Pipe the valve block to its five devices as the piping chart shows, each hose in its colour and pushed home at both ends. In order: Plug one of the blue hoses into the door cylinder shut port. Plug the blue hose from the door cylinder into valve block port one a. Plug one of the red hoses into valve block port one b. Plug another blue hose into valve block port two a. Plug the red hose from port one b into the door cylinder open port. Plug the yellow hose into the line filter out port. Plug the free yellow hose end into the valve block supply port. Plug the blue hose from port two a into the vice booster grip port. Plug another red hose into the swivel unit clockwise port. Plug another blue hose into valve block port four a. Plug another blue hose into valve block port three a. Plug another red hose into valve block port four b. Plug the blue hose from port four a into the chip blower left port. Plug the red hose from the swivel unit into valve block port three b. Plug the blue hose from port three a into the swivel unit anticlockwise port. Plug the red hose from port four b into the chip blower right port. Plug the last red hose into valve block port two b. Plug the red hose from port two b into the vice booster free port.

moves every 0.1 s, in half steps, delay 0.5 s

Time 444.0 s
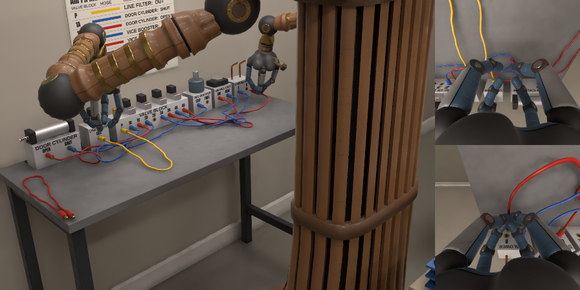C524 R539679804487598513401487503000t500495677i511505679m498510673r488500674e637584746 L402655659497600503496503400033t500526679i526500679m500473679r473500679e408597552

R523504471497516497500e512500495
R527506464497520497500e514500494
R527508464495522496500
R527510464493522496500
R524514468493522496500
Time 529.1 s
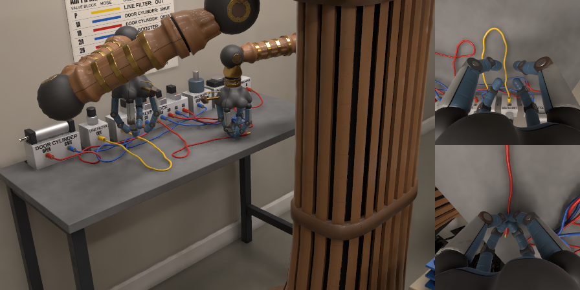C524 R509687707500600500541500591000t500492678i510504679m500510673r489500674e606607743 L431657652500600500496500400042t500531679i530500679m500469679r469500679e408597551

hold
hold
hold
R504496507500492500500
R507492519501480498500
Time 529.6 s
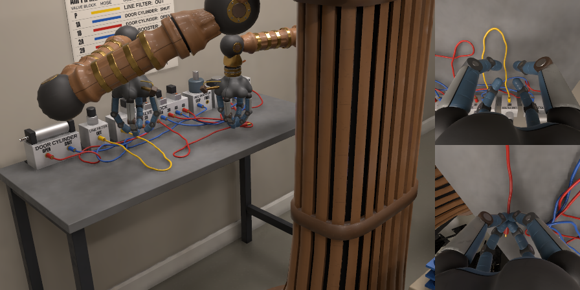C524 R509677706500600500541500591000t500491678i511504679m499511674r489500674e606603745 L431657652500600500496500400042t500531679i530500679m500469679r469500679e408597551

R508490528501468496500t500514491i477496485m501489493r511500493
R509488534503462497500t500516490i473496482m501486491r514500491e496452522
R510486536503458497500t500519487i470496479m501482488r518500488e496448522
R509484540504454495500t500522485i466496475m501479485r521500485
R507486540504454495500t500524483i463496472m501476482r524500482
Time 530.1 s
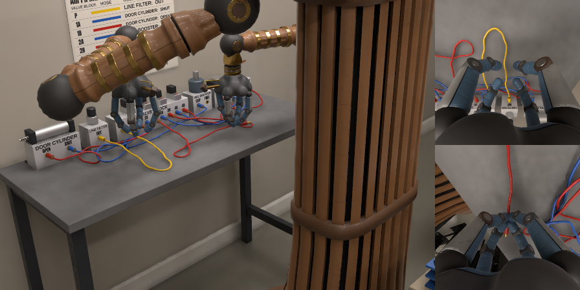C524 R510677708500600500537500593000t500492678i511504679m499511674r489500674e606602746 L431657652500600500496500400042t500531679i530500679m500469679r469500679e408597551

R507488540503454497500t500526481i460496468m501473479r527500479
R505490539505454497500
R502490540505454497500e498456514
R500492542504454499500e498456512
R497492543504454499500e502464509
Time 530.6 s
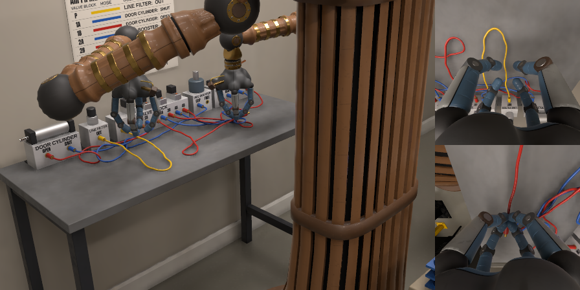C524 R512673718504600504498496600000t500492678i510504679m499510674r489500674e606590751 L431657652500600500496500400042t500531679i530500679m500469679r469500679e408597551

R496494543502454499500e500466508
R494496540502454499500e500466508
R494498540504454501500e503472505
R494500542504454501500e503478503
R494502542504454501500e505478504
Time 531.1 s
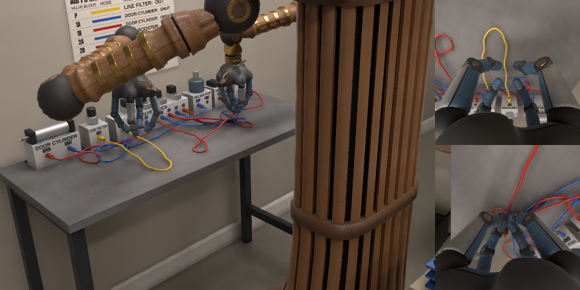C524 R512671730503600509455493589000t500492678i510504679m499510674r489499674e606579755 L431657652500600500496500400042t500531679i530500679m500469679r469500679e408597551

R492502539504454501500e503480503
R493502538504454501500e503480503
R493506536504454501500e503480503
R493512529503452503500
R490516526503454503500
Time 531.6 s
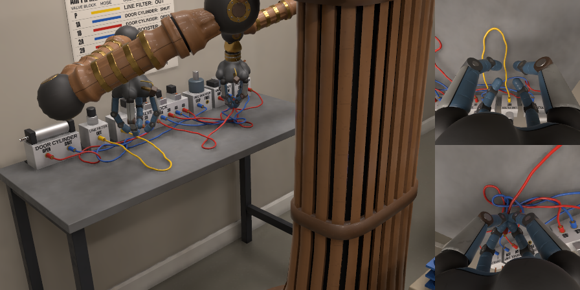C524 R510671742498599513421491561000t500492678i509504679m499510674r489499674e607570756 L431657652500600500496500400042t500531679i530500679m500469679r469500679e408597551

R480520532500464500500
R467520540495476496500
R462520543492486493500e443508502
R465516540492494491500t500524483i464496472m502475482r525501482
R472510531493498494500t500525482i463496470m502474480r526501481
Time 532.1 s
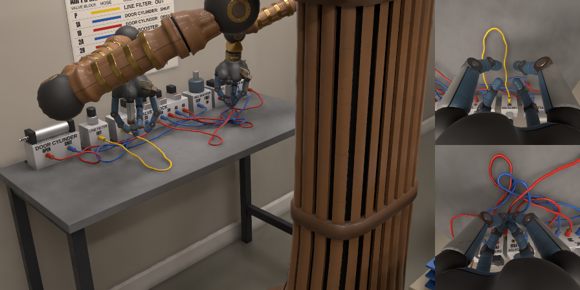C524 R507674752491599513403489520000t500492678i509504679m499510674r489499674e609565757 L431657652500600500496500400042t500531679i530500679m500469679r469500679e408597551

R482504520495500496500t500524483i464496472m502475482r525501482
R493500508t500522485i468496475m502478484r522501485
Rt500516490i475496483m502486491r514501491
Rt500512493i481496488m502491495r509501495
hold
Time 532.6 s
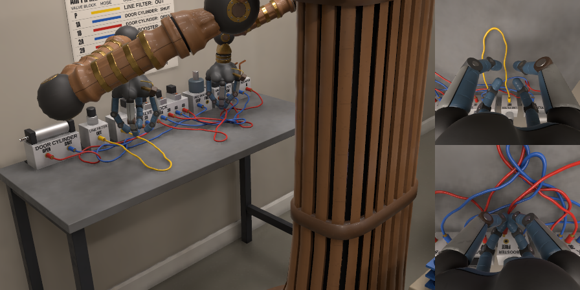C524 R498679762495600506400495503000t500492678i509504679m498510674r489499674e599566757 L431657652500600500496500400042t500531679i530500679m500469679r469500679e408597551

R500500500
hold
hold
hold
hold
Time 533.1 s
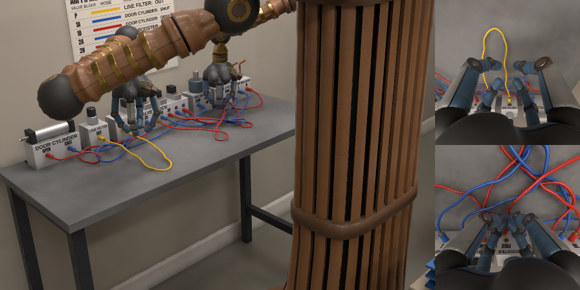C524 R496680764496600504400496504000t500492678i509504679m498511674r489499674e595568757 L432657652500600500496500400042t500531679i530500679m500469679r469500679e408597551

hold
hold
hold
R499492502500490500500
R498486506500484500500
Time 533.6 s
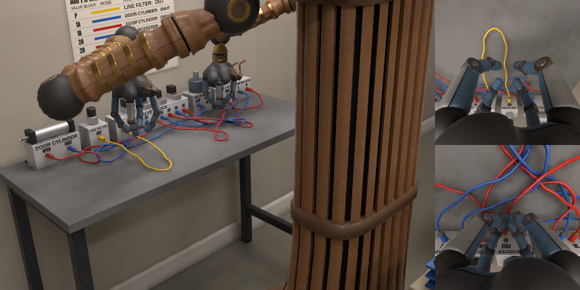C524 R496680764496600504400496504000t500492678i509504679m498511674r489499674e595568757 L431657652500600500496500400042t500531679i530500679m500469679r469500679e408597551

R496488505500486500500
R494494505500490500500
R494500507
R496502507
R496504505
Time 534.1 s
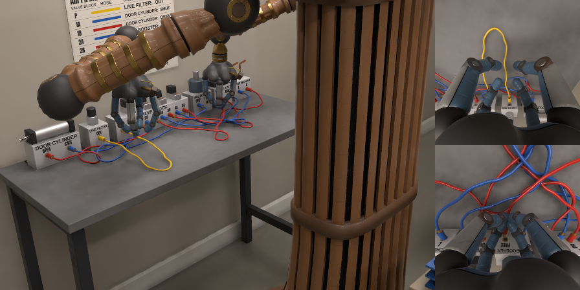C524 R496679765496600504400496499000t500492678i509504679m498511674r489499674e595568757 L431657652500600500496500400042t500531679i530500679m500469679r469500679e408597551

R494504505
R494502505e484500499
R496500505
R496498505
R497496503
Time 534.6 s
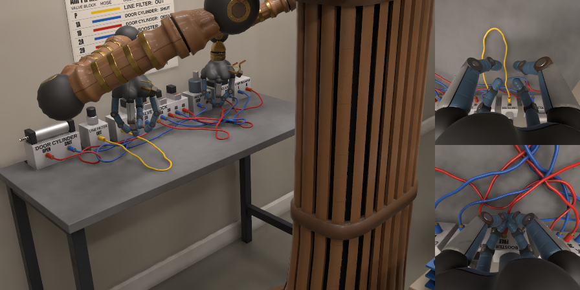C524 R494679767496600503400496493000t500492679i509504679m498511674r489499674e594568757 L431657652500600500496500400042t500531679i530500679m500469679r469500679e408597551

R496494505t500516490i476497484m502487492r513501492
R497494510t500519488i473497481m502484489r517501489
Rt500521485i469497477m501481486r520502486
Rt500524484i466497474m501478484r523502484
Rt500526481i463497470m501475481r526502481
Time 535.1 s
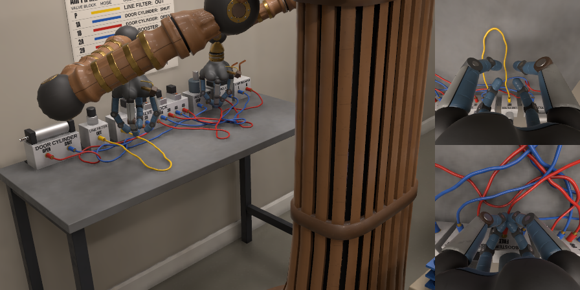C524 R493679768496600503400496493000t500491679i509503679m498510674r489499674e592568757 L431657652500600500496500400042t500531679i530500679m500469679r469500679e408597551

Rt500527480i461497468m501473479r528502479
hold
R496496507503500503500
R496498507510500509500
R498500508516500517500
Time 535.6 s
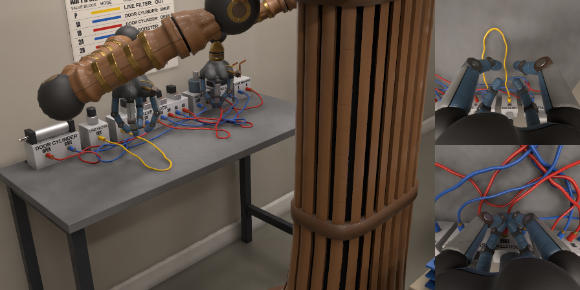C524 R493679768496600503400497493000t500491679i509503679m499510674r489498674e592568757 L432657652500600500496500400042t500531679i530500679m500469679r469500679e408597551

R495498511514500515500
R492494514508500509500
R487492517
R484490520
R482490524
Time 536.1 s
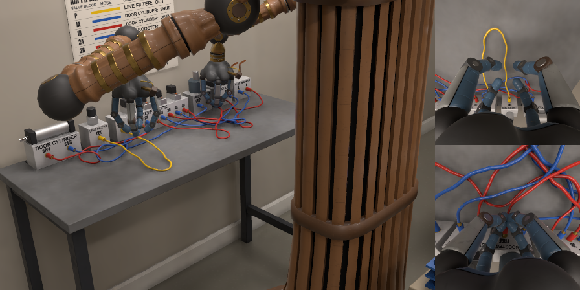C524 R493680768493600506401493493000t500491679i509503679m499509673r490498674e593568757 L431657652500600500496500400042t500531679i530500679m500469679r469500679e408597551

R482490526
R479488527
R488496513
Rt500525483i465498472m502477483r525502482
R502496499501500502500t500524483i466498474m502478484r523502483
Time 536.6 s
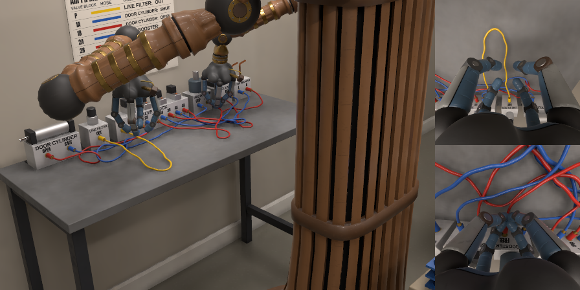C524 R493680769489599509401490492000t500490679i509502679m500508673r490497674e596569757 L432657652500600500496500400042t500531679i530500679m500469679r469500679e408597551

Rt500521486i471498478m502483488r519502487
Ri470498478m502482487r520502486
R501500498t500522485i469498476m502481486r521502485
Rt500503500i497498500m502505505r497502504
Rr496502505
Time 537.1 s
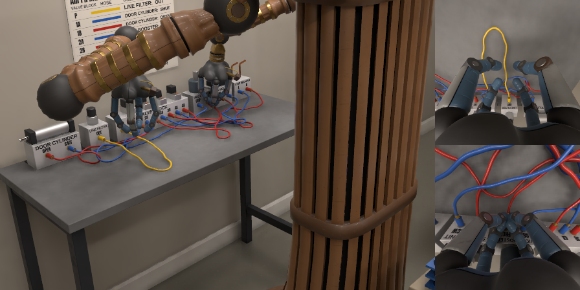C524 R489679773487599511401488492000t500491679i508502678m498508673r489498674e594568757 L431657652500600500496500400042t500531679i530500679m500469679r469500679e408597551

Rm502503505r498502504
R501500498i495498498m502501503r502501501
Rm502499502r505501500
Rm502498501r506501499
Rm502497501r507501499
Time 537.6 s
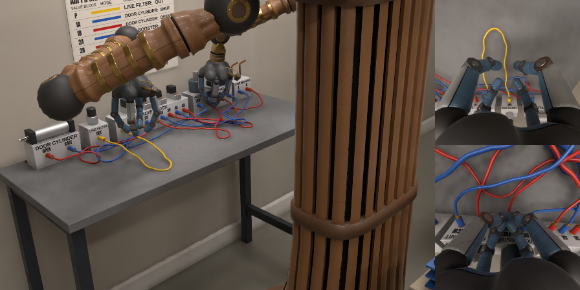C524 R490679773487599511401488492001t500490680i510502680m498510675r487498676e595569757 L431657652500600500496500400042t500531679i530500679m500469679r469500679e408597551

Rm502496501r508501499
Rt500512493i483499490m501490494r515501491
Rt500522486i469499479m501477483r528501480
Rt500529480i459499468m501466472r539502469
Rt500531478i456499464m502463469r542501466
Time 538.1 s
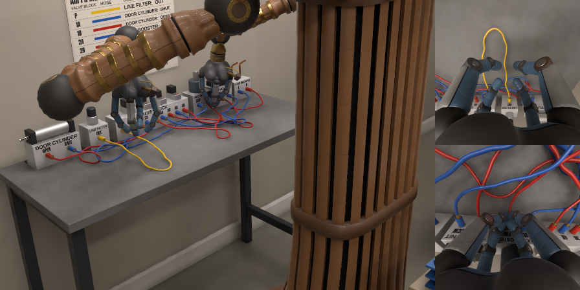C524 R490679773487599511401488492000t500490681i512501682m499509678r486499680e595568757 L431657652500600500496500400042t500531679i530500679m500469679r469500679e408597551

R503498497t500528480i459499467m502466472r539501469
R506498493t500512490i477499482m502482485r523501482e494496500
R506498493t500492498i503499494m502506497r498501495
Rt500482500i516499499m502518502r486501500
Rm501518503
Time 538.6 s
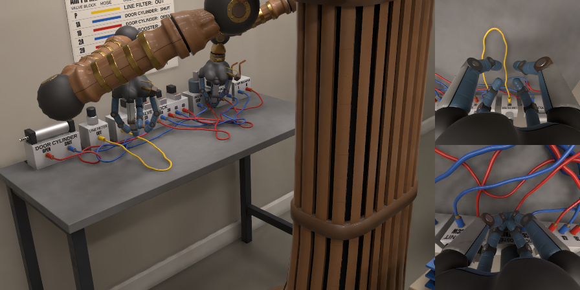C524 R490679773487599511401488492000t500492680i510501681m498507678r488499680e595569757 L431657652500600500496500400042t500531679i530500679m500469679r469500679e408597551

Rr489501502
R502498499499502498500t500497500m500509502
R503496497495508494500
R503496497493514494500m500501501r497500501
R503500497493514494500m500499500
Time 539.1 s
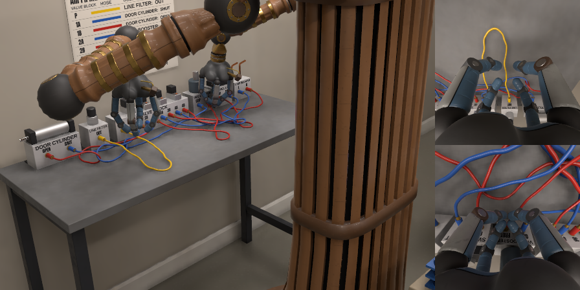C524 R490679772487599511401488492018t500480678i518500677m500517676r481499678e595568757 L431657652500600500496500400042t500531679i530500679m500469679r469500679e408597551

R502504499493510494500r498500501
R502504501r498500501
R502504501m500499500
hold
hold
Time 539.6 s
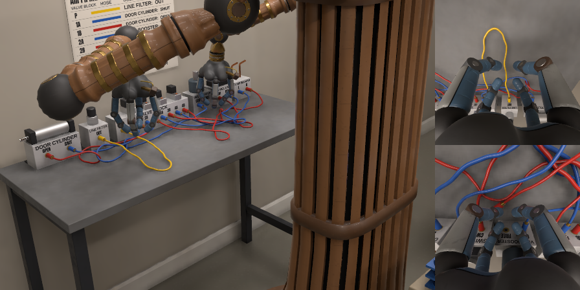C524 R491679771491599508400491500034t500474679i526500679m500528679r474500679e593568757 L431657652500600500496500400042t500531679i530500679m500469679r469500679e408597551

hold
Rt500504500i495500500m500495500r504501500
Rt500505500i494500500r505501500
Rt500505500i494500500m500494500r506501500
Rt500505500i494500499m500494499r506500499
Rt500505500i494500499m500494499r506500499
Rt500505500i494500500m500495500r506500500
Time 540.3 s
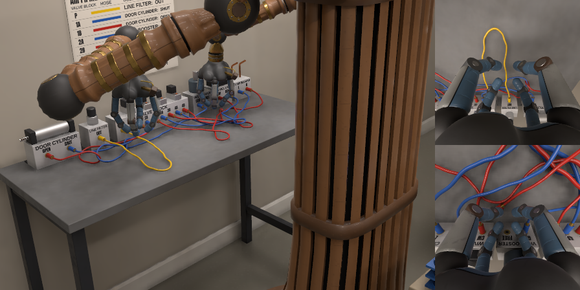C524 R491680771494600507400493503033t500474679i526500679m500526679r474499679e592569757 L431657652500600500496500400042t500531679i530500679m500469679r469500679e408597551

Rt500505500i495500500m500496500
Rt500505500i495500500m500495500r505500500
Rt500505500i494500500m500495500r506500500
Rt500505500i494500500m500495500r506500500
Rt500506499i494500499m500494499r507500499
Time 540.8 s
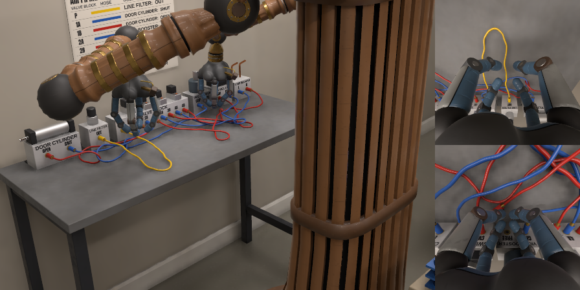C524 R491680771494600506400493503016t500482679i517500679m500518679r482500679e591569757 L431657652500600500496500400042t500531679i530500679m500469679r469500679e408597551

Rt500504498i494500497m500495498r505500497
Rt500512493i482499489m500483490r517500490
Rt500521486i468499478m500469479r531500479
Rt500530479i457499466m500459467r542500467
Ri458500466m500459467
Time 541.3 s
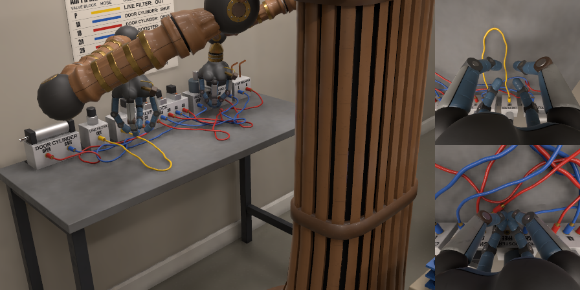C524 R491680771494600506400493503005t500488680i512500681m500513680r488500680e591569757 L431657652500600500496500400042t500531679i530500679m500469679r469500679e408597551

hold
R502498499500502500500t500528480
Rr540499467
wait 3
R506484493499508498500t500526482i461499469m500462470r538499470
R514470489497518497500t500512490i478499482m500478483r521499483
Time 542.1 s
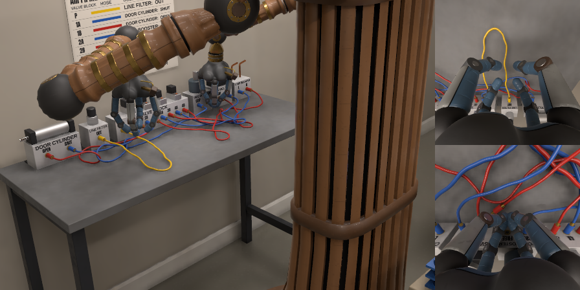C524 R491680771494600506400494504000t500491679i509501680m500510679r491501679e592569757 L431657652500600500496500400042t500531679i530500679m500469679r469500679e408597551

R516466488498528499500t500489500i504499495m500503495r495499496e505480504
R518466489500538500500t500487499i517500499m500516499r483500500
R517470491502548501500t500486501m500515501
R516474494504556501500t500491501m500512503
R518476497504558501500e504490501
R517476499506556502500
R516480496506548500500
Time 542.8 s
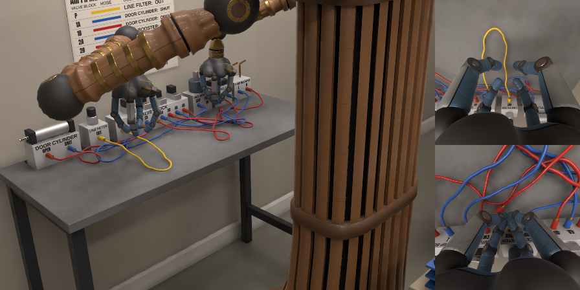C524 R493675770496600506402495517003t500488678i510500678m500511677r489500677e593566757 L431657652500600500496500400042t500531679i530500679m500469679r469500679e408597551

R514484496504538499500
R506486500502528499500
R501490504502520501500
R499496502502510501500
hold
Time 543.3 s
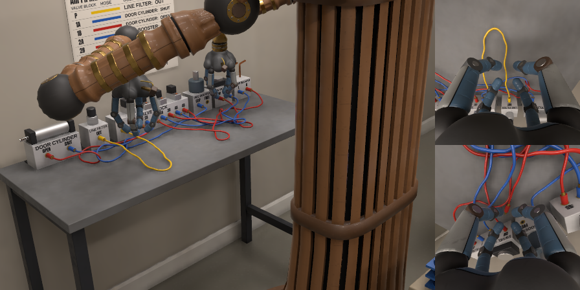C524 R498668769499599511422492563032t500474679i526500679m500526679r474500679e597562758 L431657652500600500496500400042t500531679i530500679m500469679r469500679e408597551

R502498499500500500500
hold
hold
hold
R499512498493500502500t500502499i498500499m500498499r503500498e496510499
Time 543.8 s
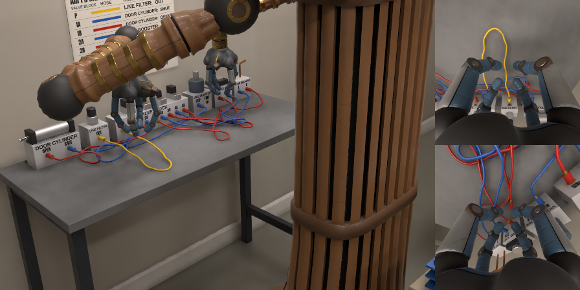C524 R499665769502599514440490579033t500474679i526500679m500526679r474500679e597562758 L431657652500600500496500400042t500531679i530500679m500469679r469500679e408597551

R495526496486498506500t500505498i493500497m500493497r508500496e499524498
R492540498480496511500t500501499i499500499m500499499r502500499
R490548497478498512500t500503499i496500498m500496498r505500498
R493550496478498510500t500498501i503500502m500503502r496500502
R496546499481498509500
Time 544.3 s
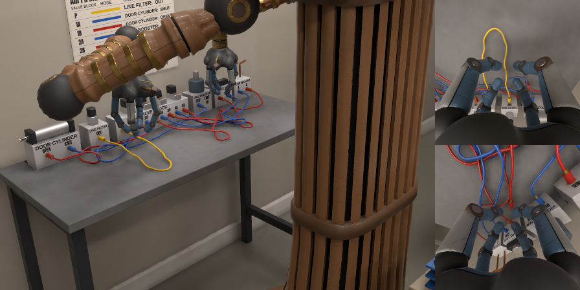C524 R499666769501599513440490580032t500474679i526500679m500526679r474500679e597562758 L431657652500600500496500400042t500531679i530500679m500469679r469500679e408597551

R498538501486500506500
R499530502491500503500t500499501
R501532502491500502500e483524495
R501536504490500499500m500506502
R496518505m500507502
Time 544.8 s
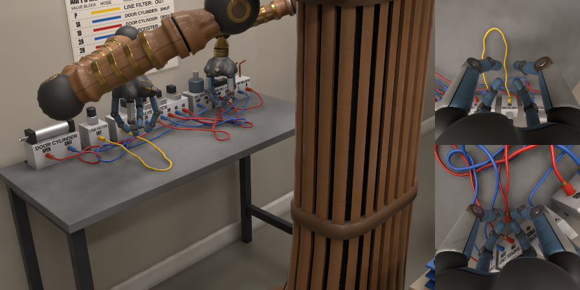C524 R497678768493600494439501579027t500477678i523500678m500523678r478500677e599573756 L431657652500600500496500400042t500531679i530500679m500469679r469500679e408597551

R497504503m500509503
R497500503497500497500m499511503r499499501
R497500503m499512503
Rm500513504
Rm500514504r498499501
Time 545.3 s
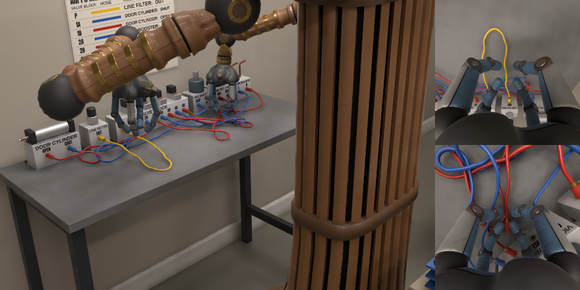C524 R497686768489599487439504579024t500475679i525500679m500519677r476500678e600581754 L432657652500600500496500400042t500531679i530500679m500469679r469500679e408597551

Rm500515504r498499502
Rm500515504
R497502503497498497500m500516504r497498502
R497506503499498498500m500516504
R498506501499498498500m501516504r496497502
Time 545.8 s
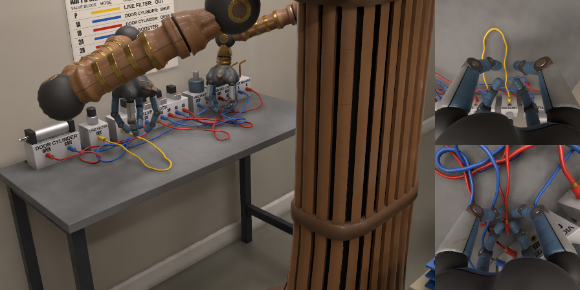C524 R497686768490599487439504579026t500475679i525500679m500520677r476501678e600581754 L432657652500600500496500400042t500531679i530500679m500469679r469500679e408597551

R498508501499496498500
Rm501514503r495496503
Rr494495503
Rr493495504
Rr492494504
Rt500504500i497500500m501501501r499496503
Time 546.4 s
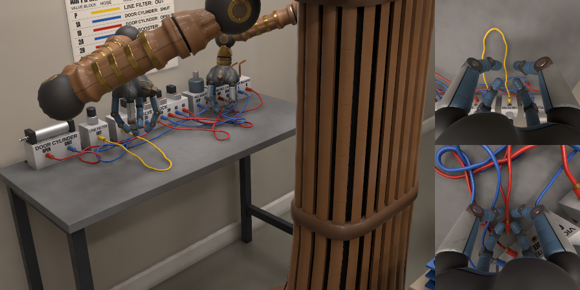C524 R497686767490599488438504579030t500475679i525500679m500525679r477502678e600581754 L432657652500600500496500400042t500531679i530500679m500469679r469500679e408597551

R493506502t500505500i496500500m501496500r501498502
Rt500505500i495500500m501495500r502498502
R494506498t500505500i495500500m500500499r497500501
Rt500505500i495500500m500502500
Rt500505500i495500500
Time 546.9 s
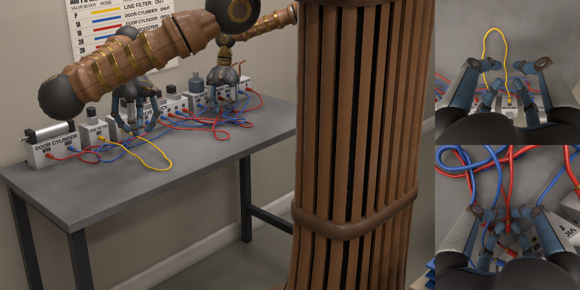C524 R498686767490599489437503578031t500475679i525500679m499526679r478502677e600581754 L432657652500600500496500400042t500531679i530500679m500469679r469500679e408597551

Rt500506500i495500500
Rt500506500i495500500
Rt500506499i494500499
Rt500507498i493499499
Rt500508499i493499499
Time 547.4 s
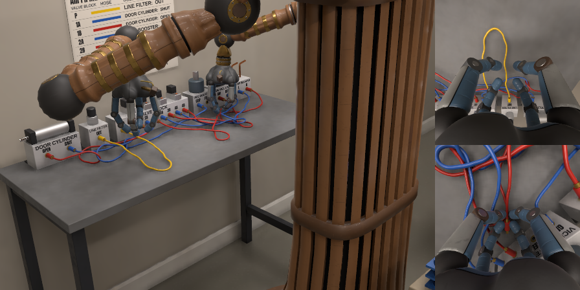C524 R497686768491599488438503578018t500483679i518500679m500520678r479499678e599581754 L432657652500600500496500400042t500531679i530500679m500469679r469500679e408597551

Ri497499499
Rt500508495i488498493m500492497r506500498
Rt500509495i486497493m500491497r508500498
Rt500508495
hold
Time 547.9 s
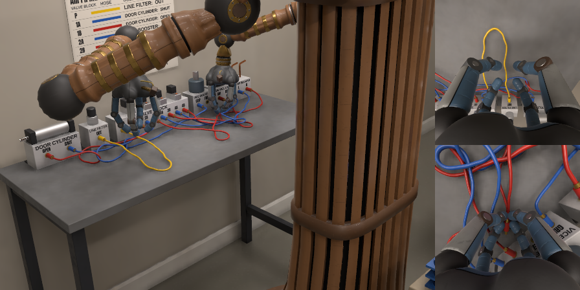C524 R497686768491599488438504578012t500489680i513502681m500520678r478499677e599581754 L432657652500600500496500400042t500531679i530500679m500469679r469500679e408597551

Rt500508495i486497493m499493497r505502498
Rt500509495i486497492m499493496r506502497
Rt500509495i485497491m499492496r507501497
Rt500509495i484496490m500491495r508501496
Rt500510494i483496489m500490494r509501495
